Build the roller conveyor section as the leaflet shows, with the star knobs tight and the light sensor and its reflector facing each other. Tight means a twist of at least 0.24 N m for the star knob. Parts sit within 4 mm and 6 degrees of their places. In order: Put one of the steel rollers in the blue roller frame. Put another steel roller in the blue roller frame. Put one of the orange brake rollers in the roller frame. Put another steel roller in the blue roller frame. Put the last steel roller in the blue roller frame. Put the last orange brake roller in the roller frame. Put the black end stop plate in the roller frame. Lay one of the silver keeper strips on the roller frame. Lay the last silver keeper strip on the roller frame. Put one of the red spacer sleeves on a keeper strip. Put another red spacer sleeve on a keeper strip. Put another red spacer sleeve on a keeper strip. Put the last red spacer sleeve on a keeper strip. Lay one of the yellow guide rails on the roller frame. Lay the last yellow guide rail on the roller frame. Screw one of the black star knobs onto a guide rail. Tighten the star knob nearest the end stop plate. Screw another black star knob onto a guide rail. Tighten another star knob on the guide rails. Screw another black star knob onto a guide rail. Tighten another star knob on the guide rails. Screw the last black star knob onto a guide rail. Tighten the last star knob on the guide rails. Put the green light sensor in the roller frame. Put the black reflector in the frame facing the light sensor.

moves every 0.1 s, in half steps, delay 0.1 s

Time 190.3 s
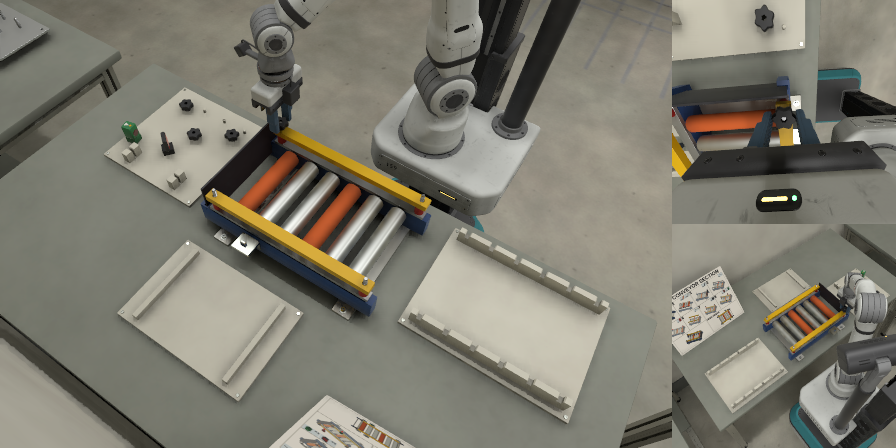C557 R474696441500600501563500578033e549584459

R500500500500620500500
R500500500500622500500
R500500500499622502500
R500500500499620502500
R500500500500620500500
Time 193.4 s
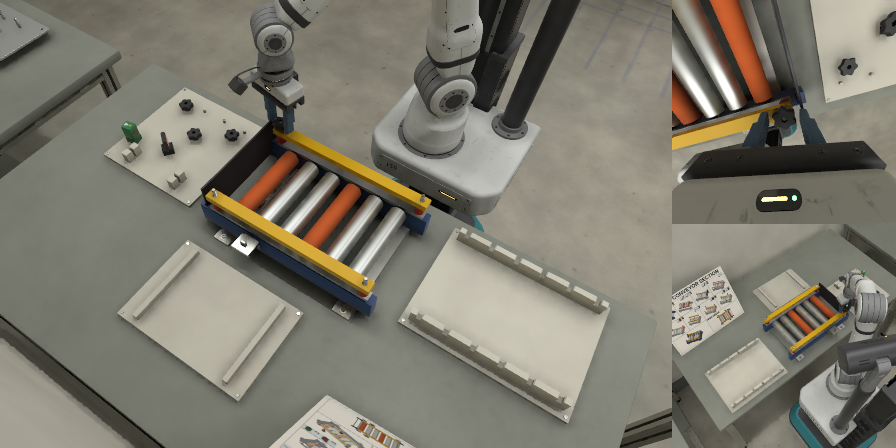C557 R474696441500600499415500553043e549584459

R500500500500380500500
R499500502502380501500
R499500502502380501500
R500500500500380500500
R502500501500380500500
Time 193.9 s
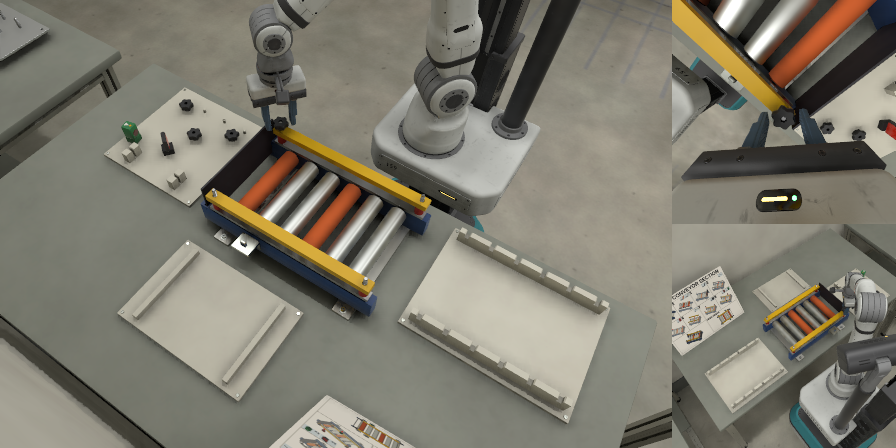C557 R474696441500600500414500448043e549584459

R502500501500380500500
R500498500500380500500
R500498500500388500500
R500500500500430500500
R500500500500474500500
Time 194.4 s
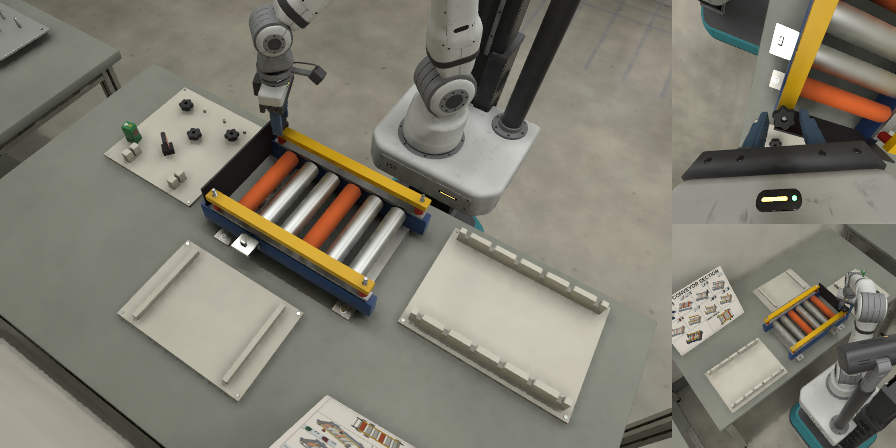C557 R474696441500600500493500400043e549584459

hold
hold
R500500500500502500478
R500500500500510500500
R500500500500550500500
R500500500500594500500
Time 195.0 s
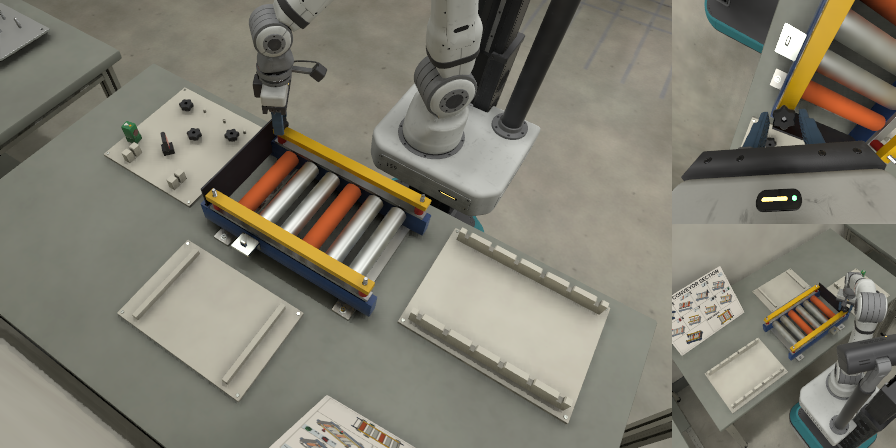C557 R474696441500600500493501400037e549584459

R500500500500616500500
R500500500500620500500
R500500500500620500500
R500500500500620500500
R500500500500620500500
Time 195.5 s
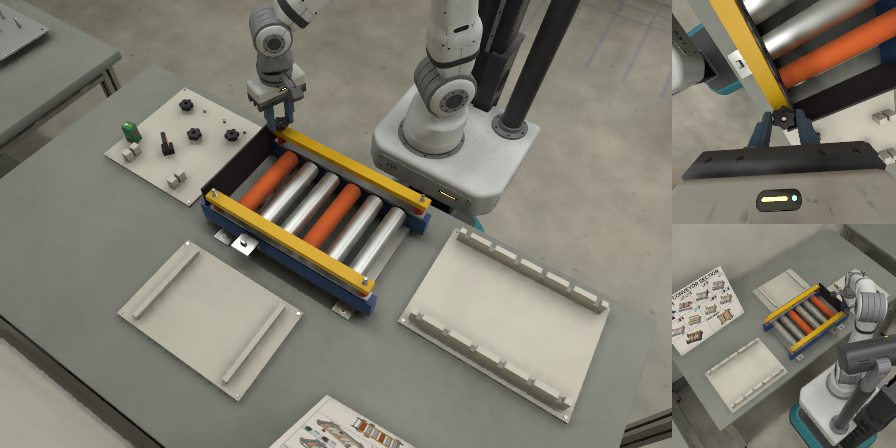C557 R474696441501600500413501451034e549584459

R500500500500620500500
R500500500500620500500
R500500500500620500500
R500500500500620500500
R500500500500620500500
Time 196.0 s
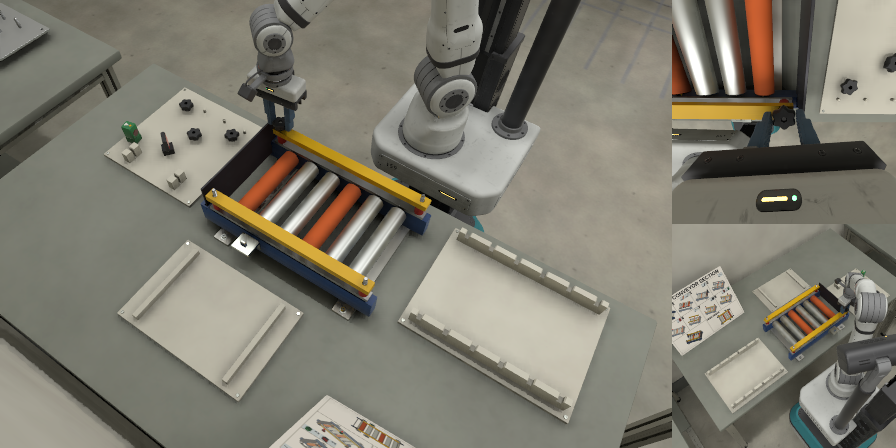C557 R474696441500600500417500556034e549584459

R500500500500620500500
R500500500500622500500
R500500500500622500500
R500500500500620500500
R500500500500620500500
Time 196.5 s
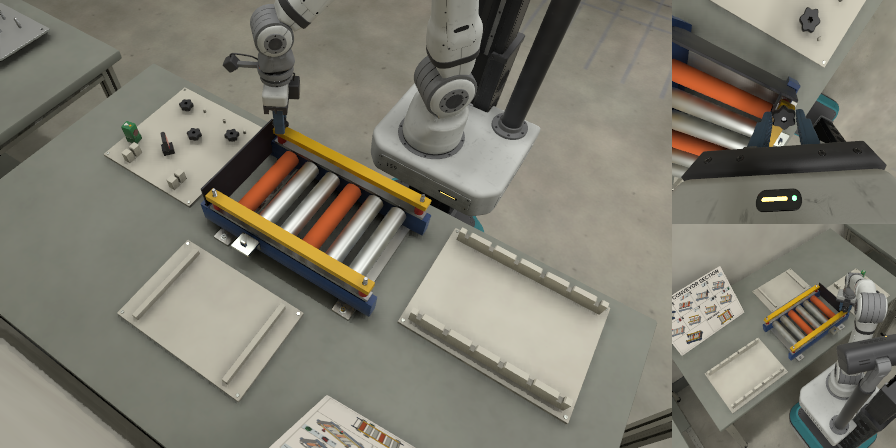C557 R474696441500600500513500599034e549584459

R500500500500620500500
R500500500500620500500
R500500500500620500500
R500500500500620500500
R500500500500620500500
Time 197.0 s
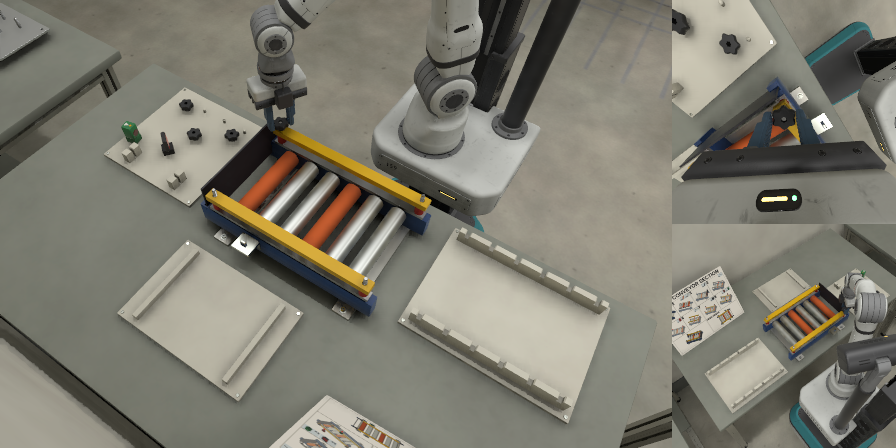C557 R474697441500600500597500522034e549584459

R500500500500620500500
R500500500500620500500
R500500500500620500500
R500500500500612500500
R500500500500572500500
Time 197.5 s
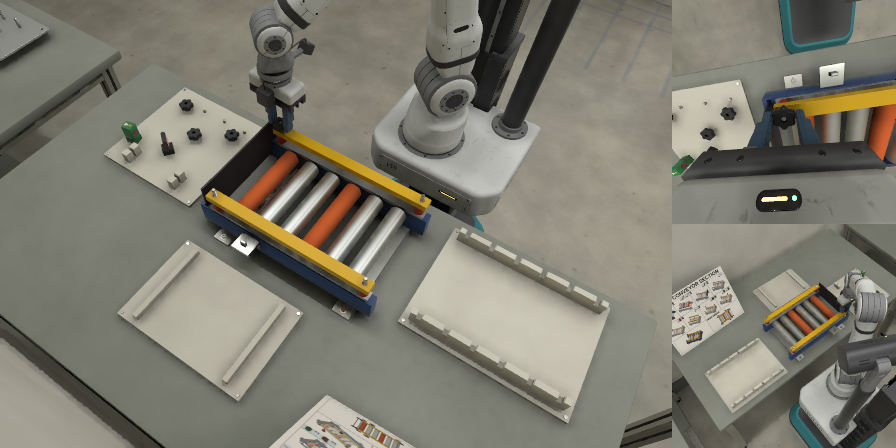C557 R474697441500600501572500431034e549584459

hold
R500500500500504500500
hold
R500500500500500500510
R500500500500500500509
R500500500500490500500
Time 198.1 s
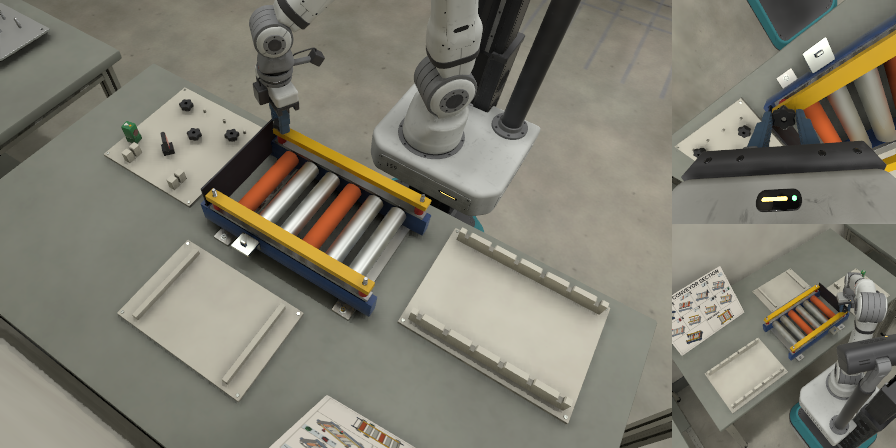C557 R474697441500600501547500411035e549584459

R500500500500452500500
R500500500500412500500
R500500500500392500500
R500500500500386500500
R500500500500386500500
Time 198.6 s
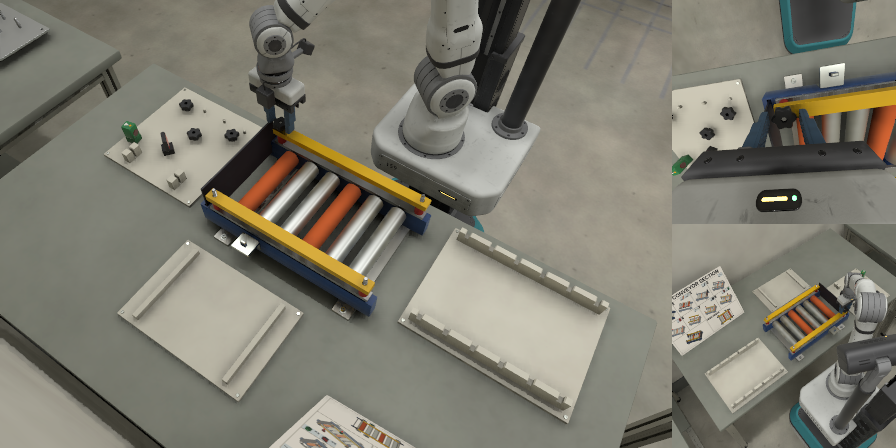C557 R474697441500600501590500457043e549584459

R500498500500386500500
R500498500500386500500
R500500500500386500500
R500500500500388500500
R500500500500388500500
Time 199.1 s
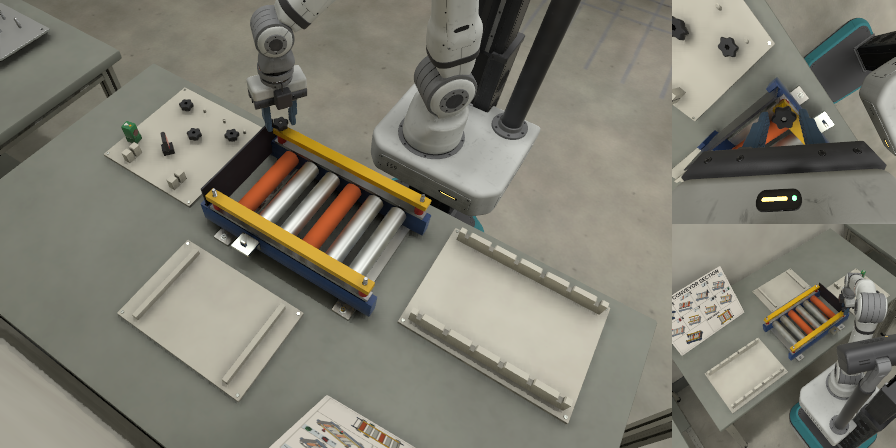C557 R474697441499600500582500557043e549584459

R500500500500386500500
R500500500500386500500
R500500500500386500500
R500500500500386500500
R500500500500386500500
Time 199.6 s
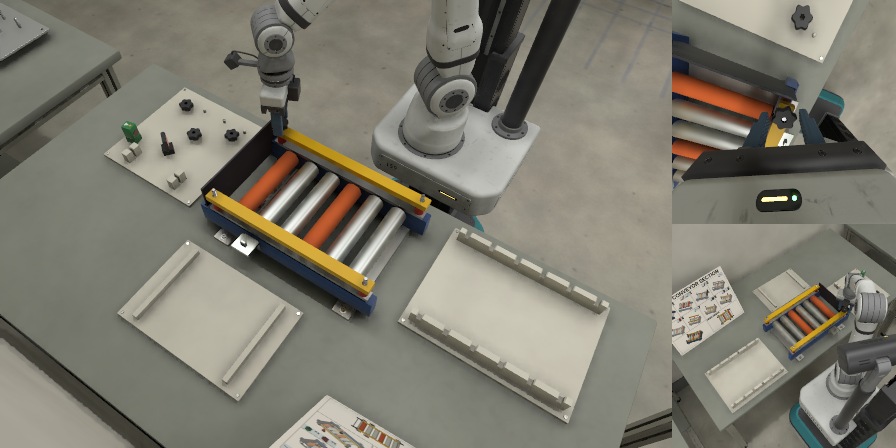C557 R474697441499600499502501600043e549584459

R500498500502388501500
R500498500502388501500
R500500500500386500500
R500500500500386500500
R500500500500394500500
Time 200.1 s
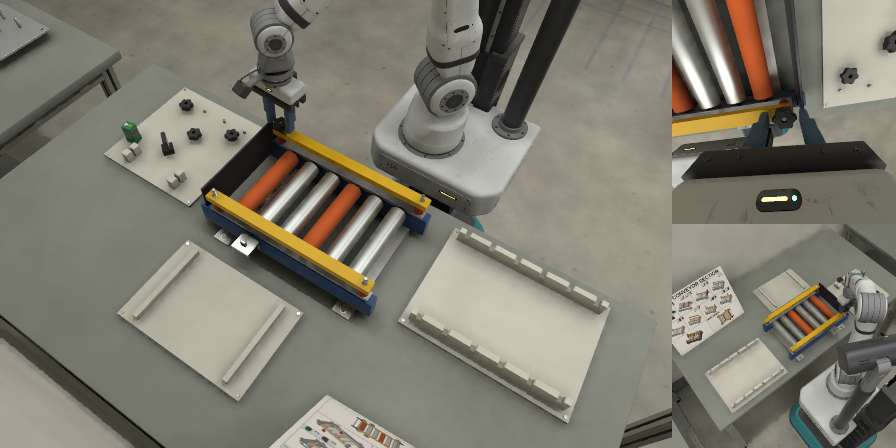C557 R474697441500600500415500552043e549584459

R500500500500432500500
hold
hold
hold
R502500501500502500479
R500500500500510500500
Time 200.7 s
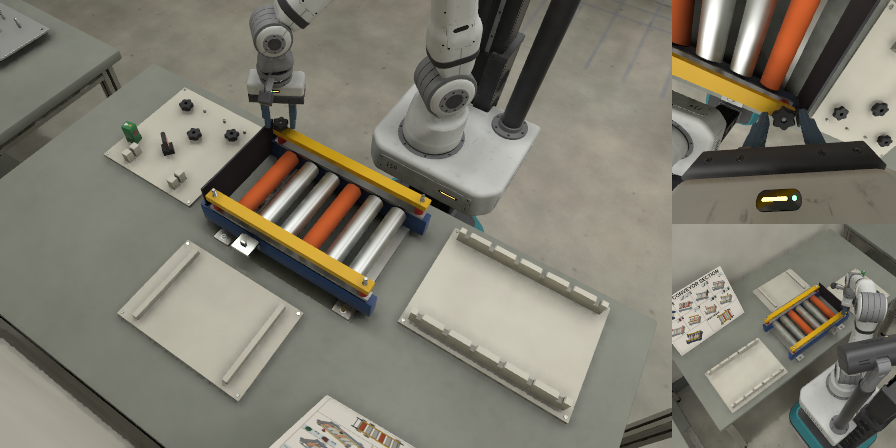C557 R474697441500600499400500504043e549584459

R500500500500546500500
R500500500500584500500
R500500500500604500500
R500500500500610500500
R500500500500610500500
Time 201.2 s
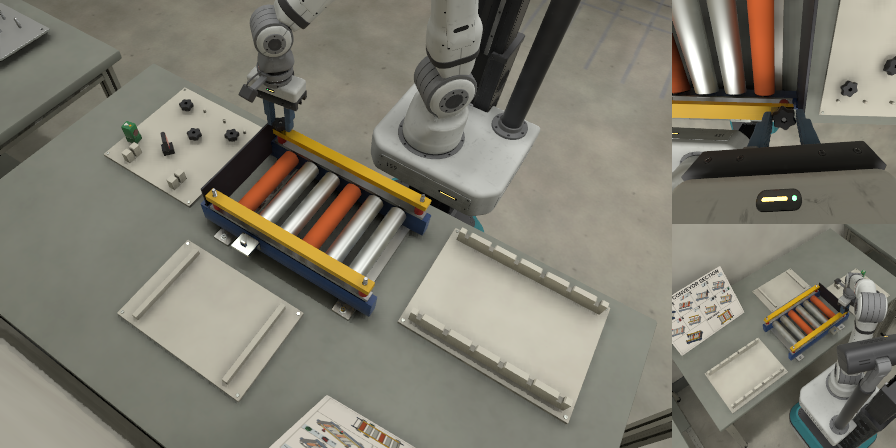C557 R474697441500600500421500562034e549584459

R500500500500610500500
R500500500500610500500
R500500500500610500500
R500500500500610500500
R500500500500606500500
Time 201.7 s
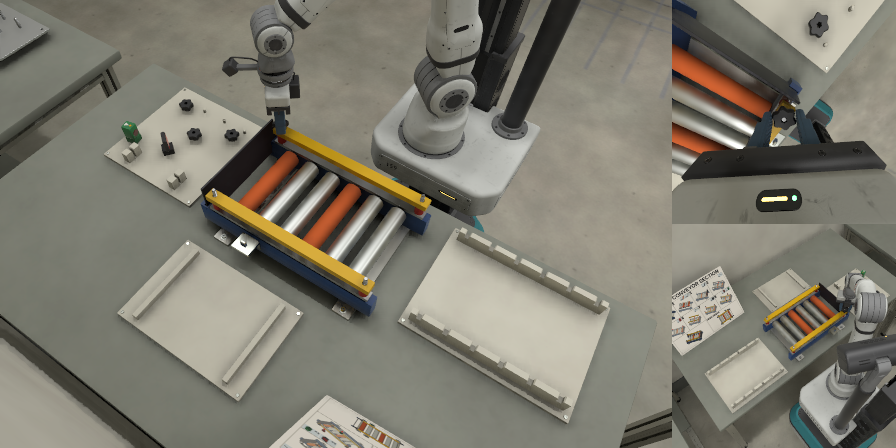C557 R474697441500600500500500600034e549584459

R500500500500586500500
R500500500500564500500
R500500500500554500500
R500500500500552500500
R500500500500552500500
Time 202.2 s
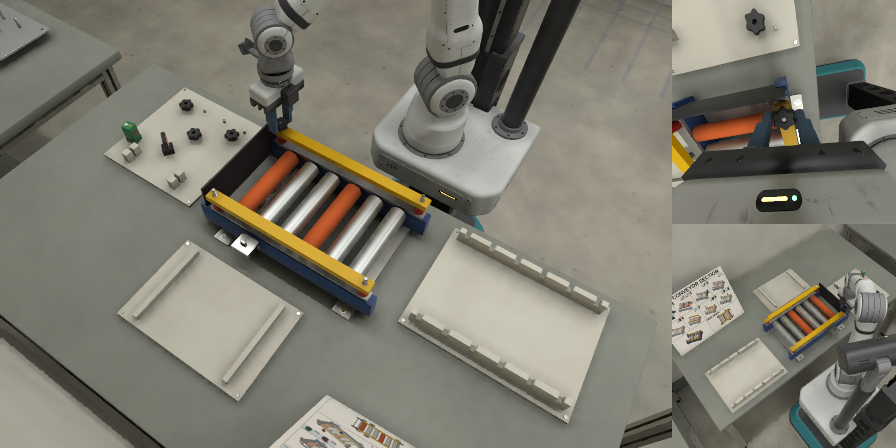C557 R474697441500600500568500574034e549584459

R500500500500552500500
R500500500500552500500
R500498500500552500500
R500498500500552500500
R500498500500550500500
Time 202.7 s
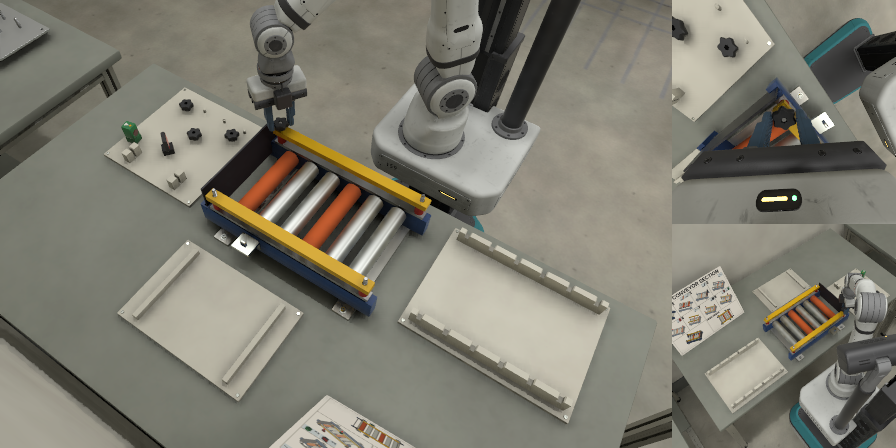C557 R474697441500600501594500535034e549584459

R500500500500540500500
R500500500500526500500
R500500500500520500500
R500500500500518500500
R500500500500496500500
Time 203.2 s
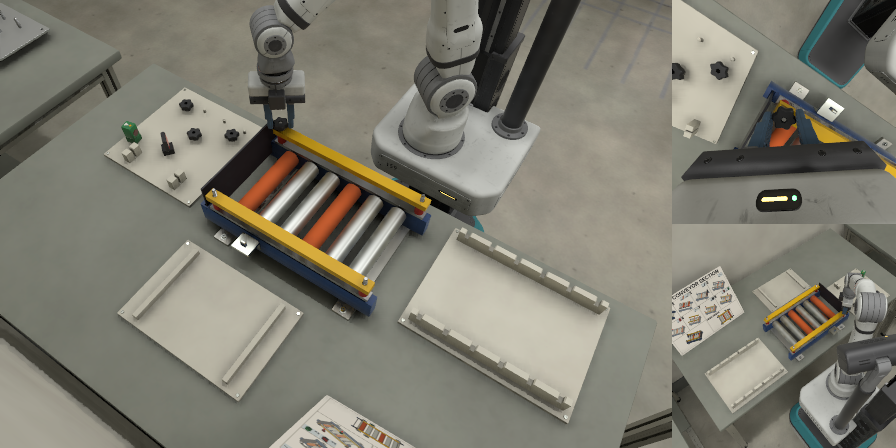C557 R474697441500600501600500504033e549584459

hold
hold
hold
hold
R500500500500504500500
R500500500500508500500
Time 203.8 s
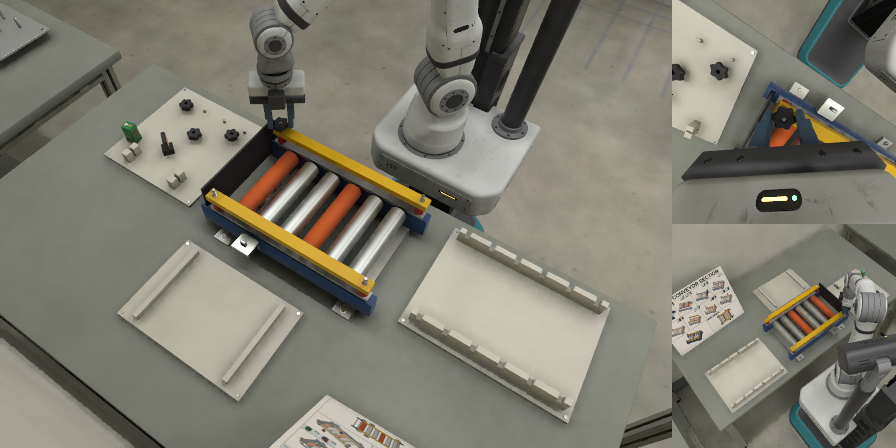C557 R474697441500600501600500505033e549584459

R500500500500508500500
hold
hold
R500500500500504500511
hold
hold
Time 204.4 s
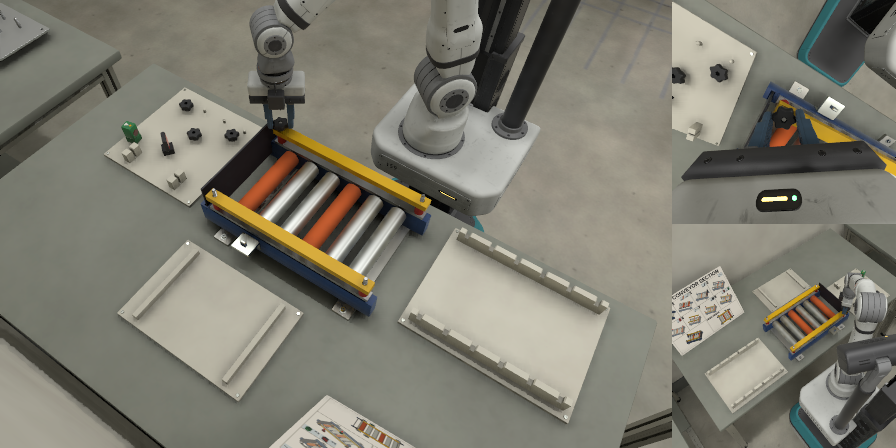C557 R474697441500600501600500502034e549584459

hold
hold
hold
R500492500
R500480500
R497472501500496500500
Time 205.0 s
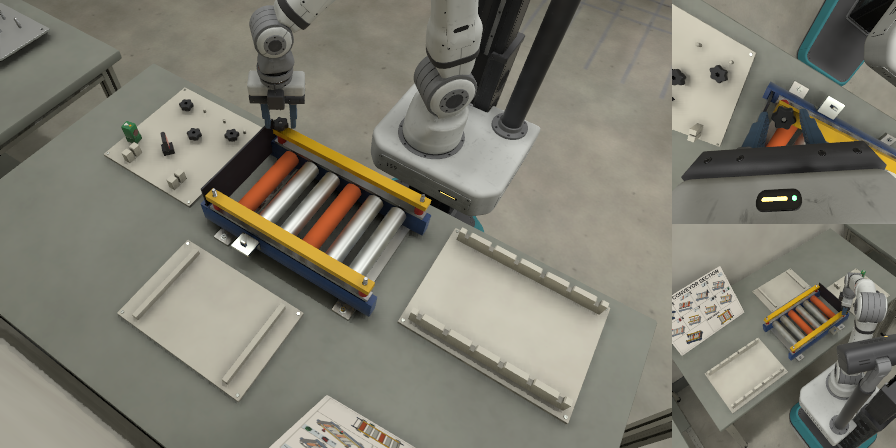C557 R474696441500600501600500501044e549584459

R492470504500490500500
R482470509500474500500
R467472517500452500500
R453482522500436500500
R446502524500428500500
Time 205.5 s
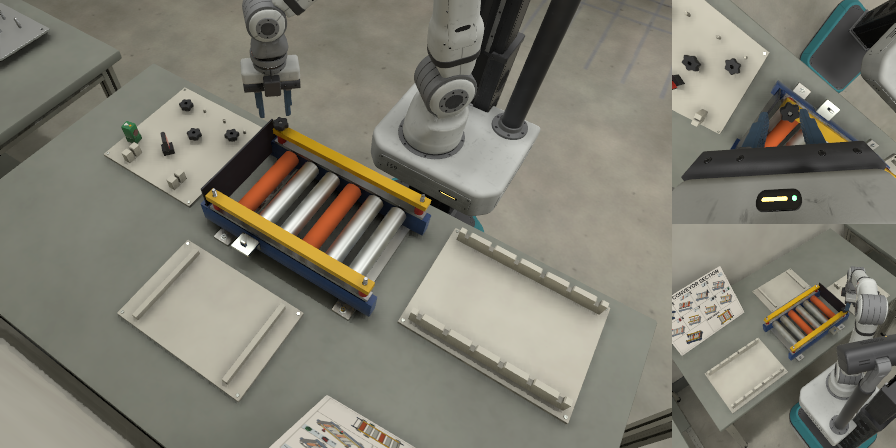C557 R469688444500600501596500526044e548584460

R446528524500424500500
R446552524500424500500
R445566526500424500500
R445570526500424500500
R448570525500426500500
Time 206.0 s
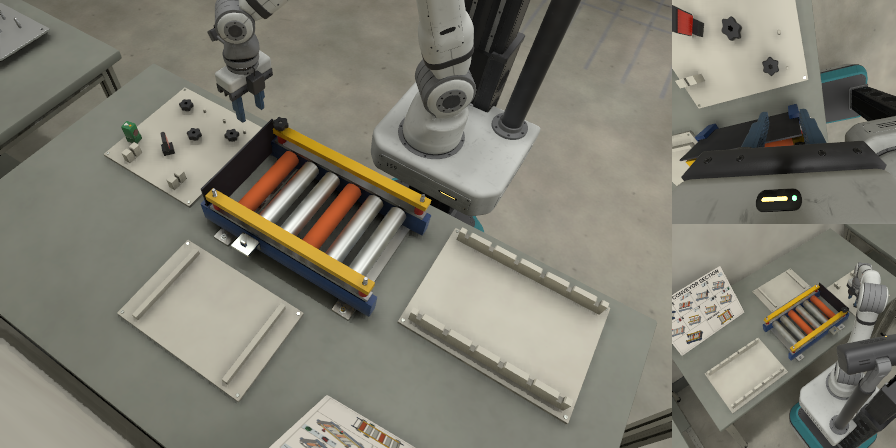C557 R454699450500600500557500582044e529589459

R451570522502430501500
R458554520501438503500
R468526515499452502500
R480504510499470502500
R487498506500484500500
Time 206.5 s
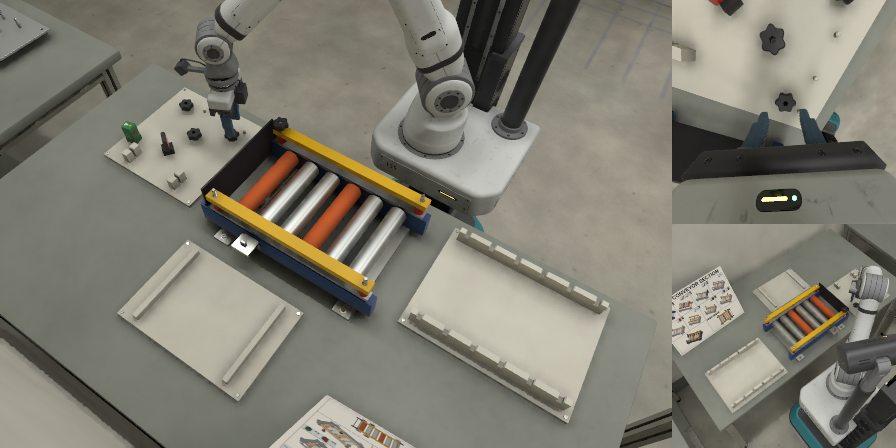C557 R444712455500600500509500600044e517595460

R495498503500492500500
hold
hold
hold
hold
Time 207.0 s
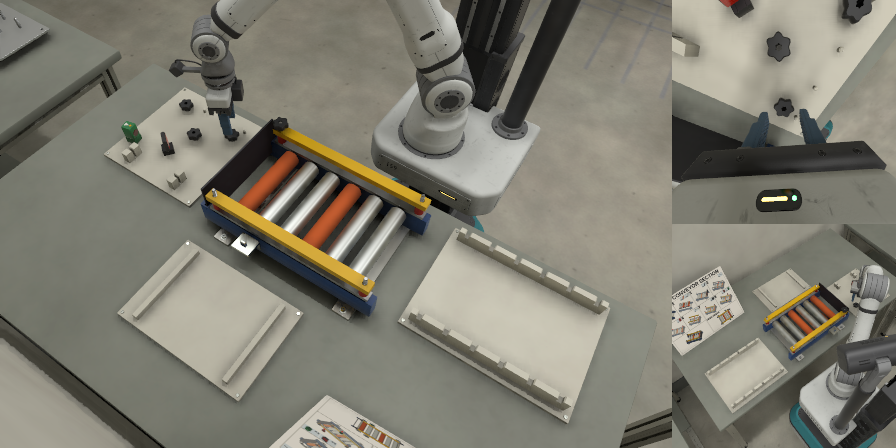C557 R442712456500600500501500600044e516596460

R500500500
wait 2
R500522500
R500542500500498500500
R500546500
R500534500
R502518501
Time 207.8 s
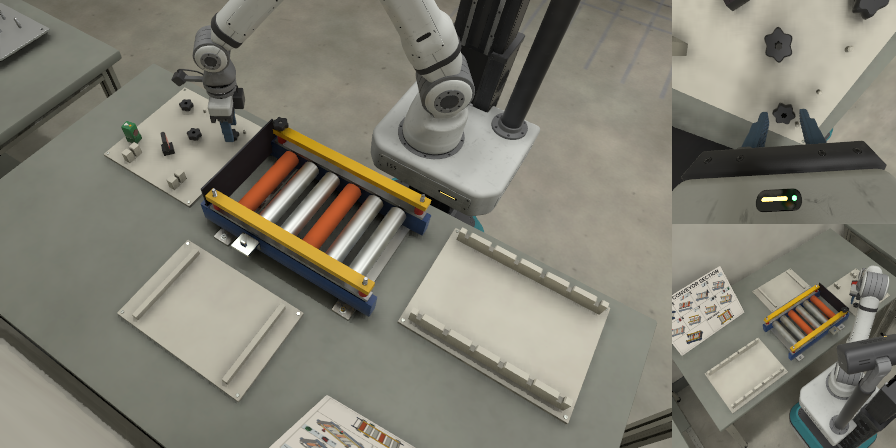C557 R442720456500600500500500600044e511598460

R500506500
hold
hold
R500500500500500500479
hold
hold
